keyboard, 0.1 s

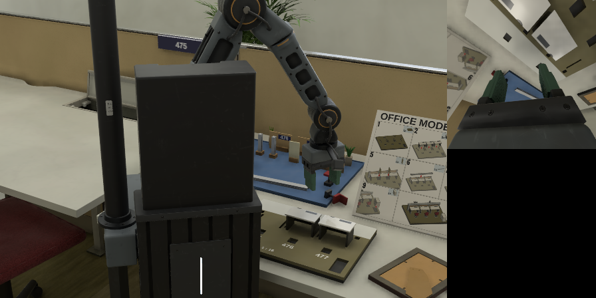R 258 678 1396, 5 100 4, -93 6 -37, 60. Base. Camera 812, 0 39 92, 100 0 0

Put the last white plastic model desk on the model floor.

> a11 r2 w20 e5 j1
